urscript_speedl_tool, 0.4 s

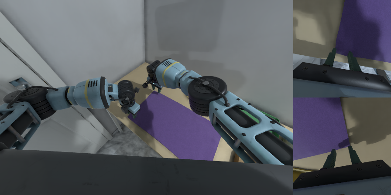R 73 523 486, 13 98 16, -77 0 63, 39. L -90 521 287, 0 100 0, 77 0 -63, 37. Base. Head 3 52. Camera 562, 0 78 62, 100 0 0

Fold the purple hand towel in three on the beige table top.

speedl(in_tool([0.011, 0.000, 0.052, 0.00, 0.00, 0.00]), a=5) # right
rq_move(165) # right
speedl(in_tool([0.002, 0.001, 0.054, 0.00, 0.00, 0.00]), a=5) # left
rq_move(169) # left
set_base([0.000, 0.000, 0.000])
set_head([0.00, 0.00])
